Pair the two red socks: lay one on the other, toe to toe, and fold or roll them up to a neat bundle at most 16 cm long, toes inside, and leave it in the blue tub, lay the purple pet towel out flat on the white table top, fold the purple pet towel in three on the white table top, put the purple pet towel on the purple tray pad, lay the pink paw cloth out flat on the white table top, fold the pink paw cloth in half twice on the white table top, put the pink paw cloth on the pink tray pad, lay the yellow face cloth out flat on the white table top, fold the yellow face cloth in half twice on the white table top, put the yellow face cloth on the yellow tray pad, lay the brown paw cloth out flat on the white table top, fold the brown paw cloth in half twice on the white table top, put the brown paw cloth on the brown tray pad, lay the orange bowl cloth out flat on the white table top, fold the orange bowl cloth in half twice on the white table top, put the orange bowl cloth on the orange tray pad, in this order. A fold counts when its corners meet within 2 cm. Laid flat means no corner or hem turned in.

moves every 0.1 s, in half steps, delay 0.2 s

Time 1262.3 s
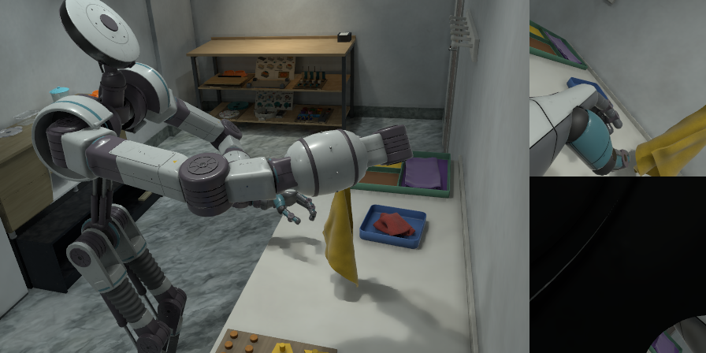C527 R546655556485591537466460585000t517549653i530560654m505563654e460625493 L518714595554526420417500444041t521473653i530411655m506412654e443692733

L500498500
L501490496500504500500t500499500i500501500
L504480489500508500500t500498500i500502500m500501500e496500503
L509470482500512500500t500497500e492506501
L510468476500514500500t500492499i500504499m500503499e493508497
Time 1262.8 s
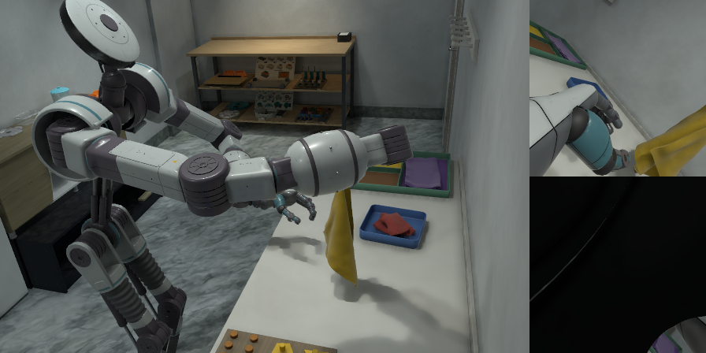C527 R546655556485591537466460585000t517549653i530560654m505563654e460625493 L518712595552526419416500446040t521472653i530412655m506412654e443692733

L516468473500516500500t499500500i500501500m499500500e497506496
L519472470500518500500t500495499i500504499m500502499e499508492
L521484470500516500500t500502501i500499501m500500501e498516486
L521494470500512500500t500499500i500500501e496526476
L523502470t501492498i500505499m500503499e493536469
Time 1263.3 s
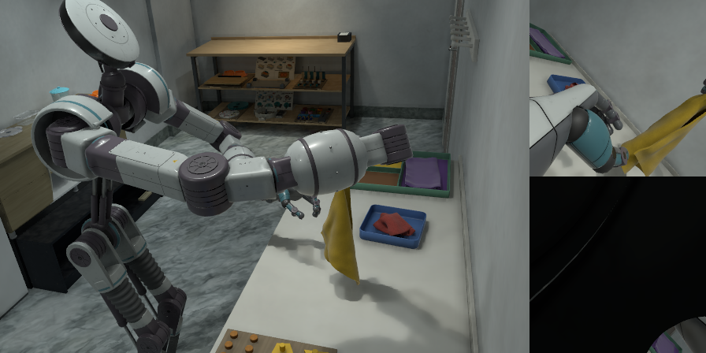C527 R545655556485591537466460585000t517549653i530560654m505563654e460625493 L522705587541526413409500458032t521467653i530416654m506414654e442695731

L523506472t500499500i500502500m500503500e491540461
L520510476t500499500i500502500m500501500
L515510483t499504502i500499501
L508504490t500502501m500501500
Lt500502500m500501500
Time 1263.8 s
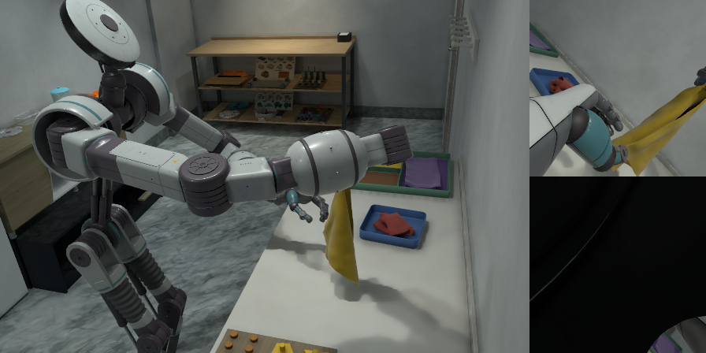C527 R546655555485591537466460585000t517549653i530560654m505563654e460625493 L527706580537527411408500461028t522465653i530417655m506416654e442702723

hold
hold
hold
L500502500
hold
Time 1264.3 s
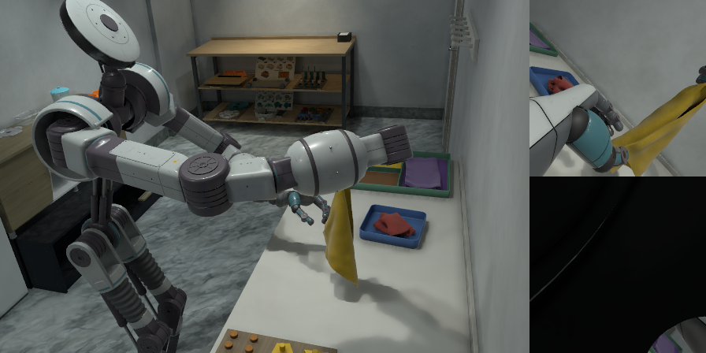C527 R546655556485591537466460585000t517549653i530560654m505563654e460625493 L528706579537526411408500461030t521467653i530417655m506417654e442702722

hold
hold
hold
hold
hold
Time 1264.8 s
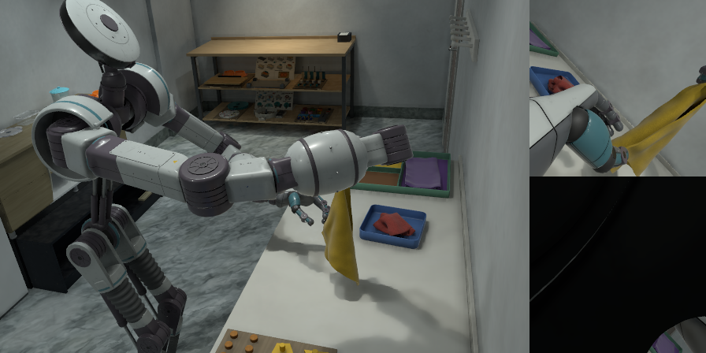C527 R546655556485591537466460585000t517549653i530560654m505563654e460625493 L528706579537526411408500461030t521467653i530417655m506417654e442702722

hold
L501500494
L502502487t500499500
L505506481
L506506477m500501500
L508506474
